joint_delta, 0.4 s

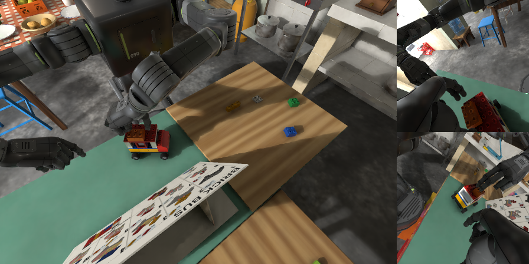R joints 113 89 -93 101 127 -87 -65, 369 -406 113, 0 0 -100, 18 98 0, 57, tips 15 -3 124, 15 96 125, 6 43 74, -10 40 66, -22 39 59. L joints 108 -10 -85 58 130 -79 -58, 410 -200 151, -3 1 -100, 59 81 -1, 61, tips 15 -8 124, 24 -84 125, 6 -84 125, -10 -40 60, -22 -40 53. Torso joints 205. Base. Camera 768 -229 592, -44 32 -84, 59 80 -1

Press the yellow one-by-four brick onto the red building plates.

R510459520548504527587499t500501500i500499500m500500500r500500500l501500499 L507672510739477562624500t500500500i500499500m500500501r500500503l501501506 T501 B500500500
